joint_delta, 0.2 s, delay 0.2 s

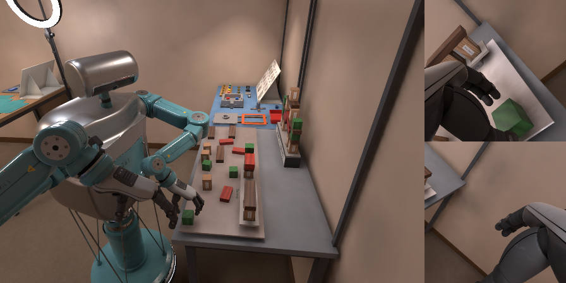R joints 129 80 -79 113 95 -89 23, 453 -372 332, 0 0 -100, 98 20 0, 96, tips 15 -12 123, 21 106 124, 4 106 125. L joints 92 -7 -98 102 48 -105 120, 416 -89 54, 0 0 -100, -98 -21 0, 54, tips 15 -12 124, 21 -81 125, 4 -81 125. Torso joints 229. Base. Camera 699 -674 729, -25 82 -51, 96 28 -3

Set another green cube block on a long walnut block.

R501499501499501498500500 L450505506490446490479501t500500500i500500500m500500500 B500500500
